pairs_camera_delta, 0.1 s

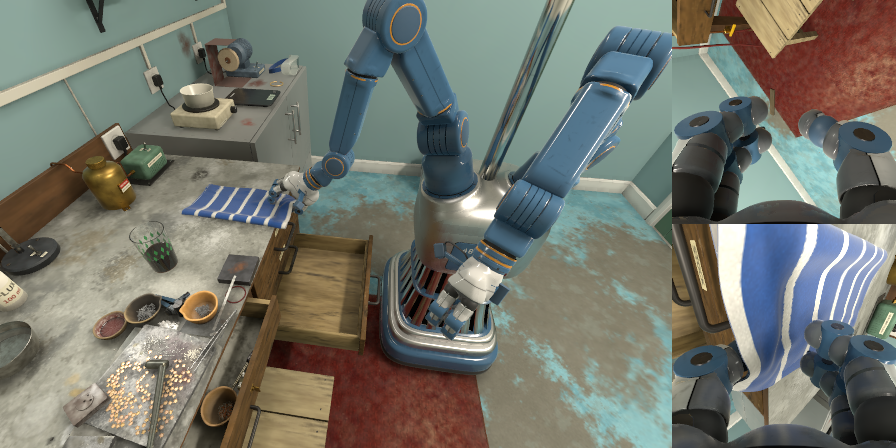R -150 -64 881, -72 42 55, -68 -60 -43, 28, tips 0 -25 116, 15 25 117, -15 25 117. L 194 163 527, -44 85 28, 61 5 79, 22, tips 0 23 115, 15 -21 117, -15 -22 117. Camera 1342, 1 -73 -69

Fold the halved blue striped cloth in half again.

R: position x=+3 y=+2 z=+0 grip=-9 thumb thumb_x=+0 thumb_y=+5 thumb_z=+0 index index_x=+0 index_y=-5 index_z=+0 middle middle_x=+0 middle_y=-5 middle_z=+0 | L: grip=+1 thumb thumb_x=+0 thumb_y=+0 thumb_z=+0 index index_x=+0 index_y=-1 index_z=+1 middle middle_x=+0 middle_y=+0 middle_z=+0
